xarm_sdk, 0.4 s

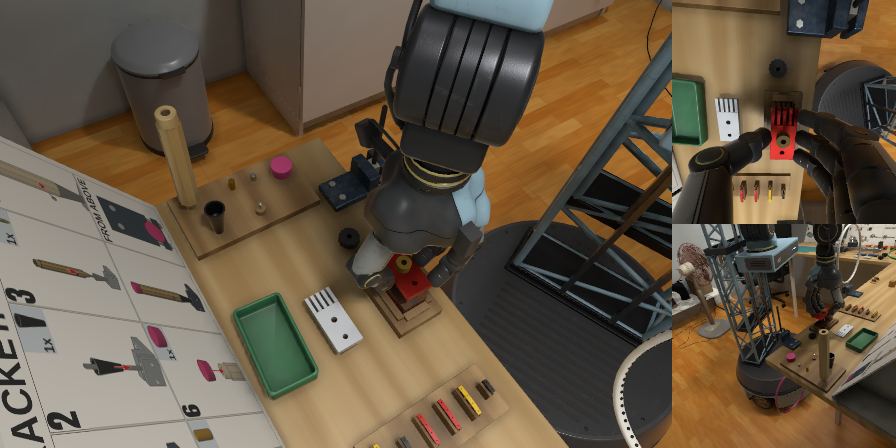R 442 -285 70, -4 1 -100, -93 37 4, 29, tips 0 -28 176, 30 25 178, 0 24 178, -30 24 178. Camera 744 -207 578, -49 -28 -83, -58 81 7
arm.set_servo_cartesian([441.7, -285.2, 70.3, 177.5, -0.5, -111.6])
arm.set_gripper_position(164)
arm.move_thumb(0.0, -28.3, 175.5)
arm.move_index(30.3, 25.1, 177.9)
arm.move_middle(0.0, 24.3, 178.0)
arm.move_ring(-30.3, 23.8, 177.9)

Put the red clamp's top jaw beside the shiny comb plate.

arm.set_servo_cartesian([441.8, -285.1, 88.8, 177.5, -0.4, -111.6])
arm.set_gripper_position(83)
arm.move_thumb(0.0, -18.5, 172.7)
arm.move_index(30.3, 20.4, 176.1)
arm.move_middle(0.0, 18.4, 176.3)
arm.move_ring(-30.3, 18.7, 176.2)
